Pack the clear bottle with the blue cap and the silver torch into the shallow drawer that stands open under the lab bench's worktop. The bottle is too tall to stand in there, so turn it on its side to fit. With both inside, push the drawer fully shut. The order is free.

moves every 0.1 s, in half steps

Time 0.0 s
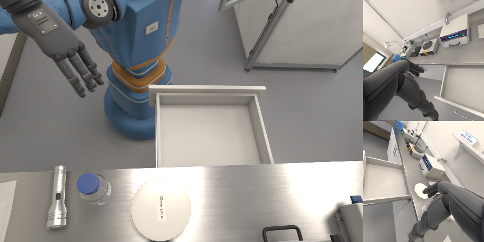C562 R458601329500600500576500435096t517487622i529606624m506607625r482607621e386605364 L567574382500600500425500566096t517513622i529394623m506393625r482393621e558567465

R499498504 L500498504
R497502490503502497500
R495512468507504492500 L499498504
R489524444510508485500
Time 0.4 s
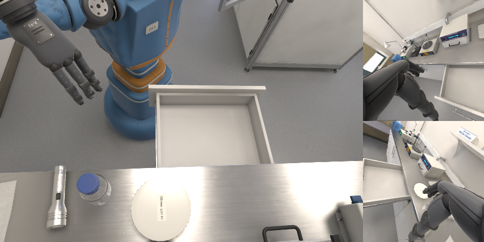C562 R457604324505600504574499433096t517487622i529606624m506607625r482607621e386608362 L567574382500600500425500566096t517513622i529394623m506393625r482393621e558567465

R485534426514510480500e514564463
R485540415519512477500e508544479
R485544411520512476500e500518496
R483548410518514475500
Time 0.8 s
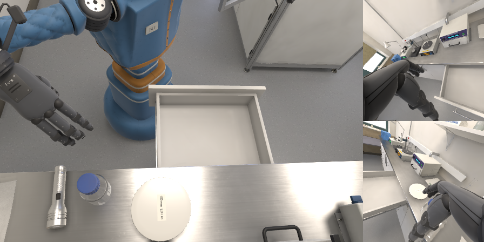C562 R455612307521596516568497427096t517487622i529606623m506607625r482607621e387618358 L567574382500600500425500566096t517513622i529394623m506393625r482393621e558567465

R481550409518514475500
R483552410520514476500
R485556411520514476500
R483560414519514473500
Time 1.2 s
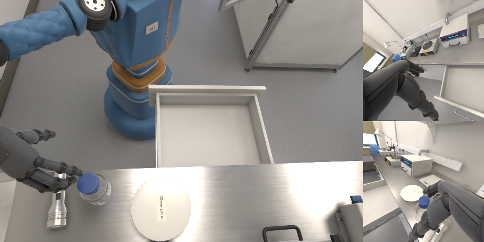C562 R452626284544585529559497419096t517487622i529606623m506607625r482607621e390621354 L567574382500600500425500566096t517513622i529394623m506393625r482393621e558567465

R484564419519514473500
R487564429519514477500
R496564438517512479500
R503554458513510483500
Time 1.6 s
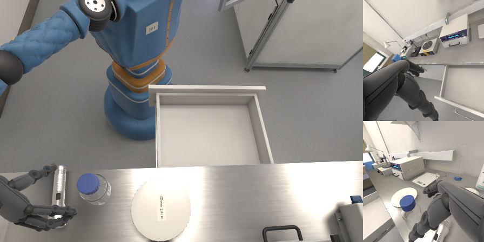C562 R450639270560572535551499414096t517487622i529606623m506607625r482607621e399628347 L567574382500600500425500566096t517513622i529394623m506393625r482393621e558567465

R507540481508506490500
R508520497504504495500
R503506503
hold
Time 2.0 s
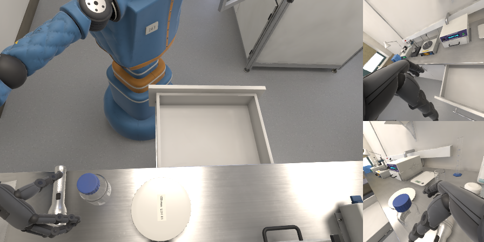C562 R452645267565567536548500412096t517487622i529606623m506607625r482607621e401630345 L567574382500600500425500566096t517513622i529394623m506393625r482393621e558567465

hold
hold
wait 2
R501492509
hold
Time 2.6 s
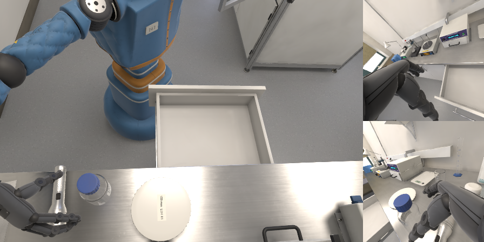C562 R452644267565567536548500412096t517487622i529606623m506607625r482607621e400629346 L567574382500600500425500566096t517513622i529394623m506393625r482393621e558567465

hold
hold
R518512515t500502501i500498501m500498500r500498500
R538528525t500504501i500496501m500495500r500495500
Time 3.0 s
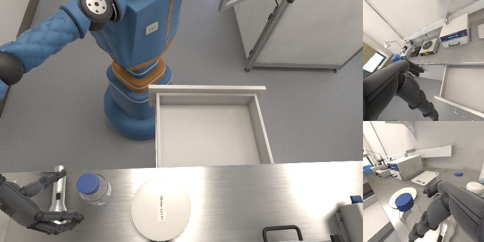C562 R455647269565567536548500412096t517488622i529605624m506606625r482606621e399628347 L567574382500600500425500566096t517513622i529394623m506393625r482393621e558567465

R548542531
R550546532t500503501m500499500
R541538528i500499500m500499500r500499500
R526524521m500499500
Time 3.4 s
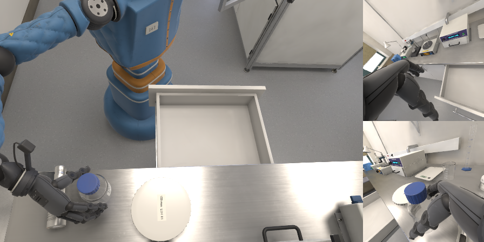C562 R464656274565567536548500412094t517492623i529601625m506603625r482602621e394625351 L567574382500600500425500566096t517513622i529394623m506393625r482393621e558567465

R513510511
hold
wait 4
R499496502
hold
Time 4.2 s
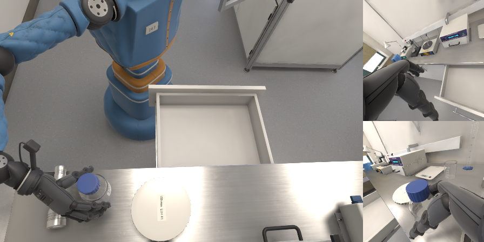C562 R465657275565567536548500412093t517492623i529601625m506602625r482602621e394625351 L567574382500600500425500566096t517513622i529394623m506393625r482393621e558567465

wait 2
Rt500505500i499494500m500495500r500495500
hold
Rt500505500m500495500r500495500
Rt500504500i500495500m500495500r500495500
